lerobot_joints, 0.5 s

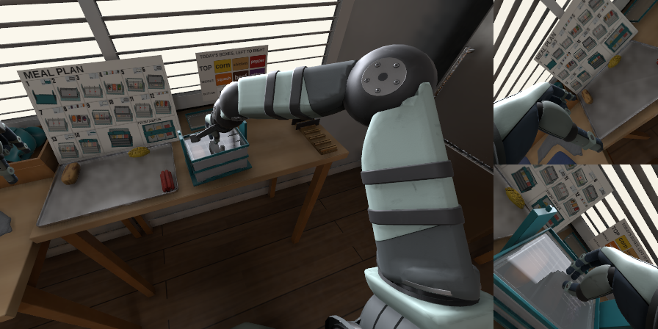R joints 135 13 40 90 37 0 -16, 629 -100 115, 15 1 -99, 98 8 15, 11, tips 12 29 104, 20 52 105, 6 52 106, -8 34 55. L joints 167 20 9 97 28 -30 -20, 541 296 231, -1 1 -100, -100 -10 1, 54, tips 12 6 104, 13 -83 106, 5 -36 62, -8 -34 55. Torso joints 639. Base. Head -20 46. Camera 128 -26 514, 66 -23 -72, -33 -94 0
{"right_j1.pos": 134.9, "right_j2.pos": 12.8, "right_j3.pos": 40.4, "right_j4.pos": 89.7, "right_j5.pos": 37.0, "right_j6.pos": 0.0, "right_j7.pos": -16.4, "right_grip.pos": 13, "right_thumb_x.pos": 12.4, "right_thumb_y.pos": 28.8, "right_thumb_z.pos": 103.6, "right_index_x.pos": 20.3, "right_index_y.pos": 51.5, "right_index_z.pos": 104.9, "right_middle_x.pos": 5.7, "right_middle_y.pos": 52.4, "right_middle_z.pos": 105.6, "right_ring_x.pos": -8.1, "right_ring_y.pos": 33.9, "right_ring_z.pos": 55.3, "left_j1.pos": 166.7, "left_j2.pos": 20.3, "left_j3.pos": 9.2, "left_j4.pos": 96.8, "left_j5.pos": 27.6, "left_j6.pos": -29.6, "left_j7.pos": -20.2, "left_grip.pos": 67, "left_thumb_x.pos": 12.1, "left_thumb_y.pos": 6.4, "left_thumb_z.pos": 104.4, "left_index_x.pos": 12.9, "left_index_y.pos": -83.4, "left_index_z.pos": 105.6, "left_middle_x.pos": 5.2, "left_middle_y.pos": -36.4, "left_middle_z.pos": 62.3, "left_ring_x.pos": -8.3, "left_ring_y.pos": -33.9, "left_ring_z.pos": 55.5, "t1.pos": 638.9, "forward.pos": 0.0, "left.pos": 0.0, "turn_left.pos": 0.0, "pan.pos": -19.5, "tilt.pos": 45.8}

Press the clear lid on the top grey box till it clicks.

{"right_j1.pos": 136.8, "right_j2.pos": 12.6, "right_j3.pos": 40.8, "right_j4.pos": 89.0, "right_j5.pos": 37.9, "right_j6.pos": -2.6, "right_j7.pos": -16.6, "right_grip.pos": 27, "right_thumb_x.pos": 12.6, "right_thumb_y.pos": 20.2, "right_thumb_z.pos": 105.1, "right_index_x.pos": 20.3, "right_index_y.pos": 56.5, "right_index_z.pos": 105.9, "right_middle_x.pos": 5.7, "right_middle_y.pos": 56.4, "right_middle_z.pos": 105.6, "right_ring_x.pos": -8.1, "right_ring_y.pos": 33.4, "right_ring_z.pos": 54.9, "left_j1.pos": 166.9, "left_j2.pos": 20.3, "left_j3.pos": 9.1, "left_j4.pos": 96.9, "left_j5.pos": 27.6, "left_j6.pos": -29.7, "left_j7.pos": -20.2, "left_grip.pos": 67, "left_thumb_x.pos": 12.1, "left_thumb_y.pos": 6.5, "left_thumb_z.pos": 104.6, "left_index_x.pos": 12.4, "left_index_y.pos": -85.2, "left_index_z.pos": 105.2, "left_middle_x.pos": 5.2, "left_middle_y.pos": -37.1, "left_middle_z.pos": 62.1, "left_ring_x.pos": -8.3, "left_ring_y.pos": -34.2, "left_ring_z.pos": 54.9, "t1.pos": 638.6, "forward.pos": 0.1, "left.pos": -0.1, "turn_left.pos": 0.0, "pan.pos": -19.5, "tilt.pos": 45.8}
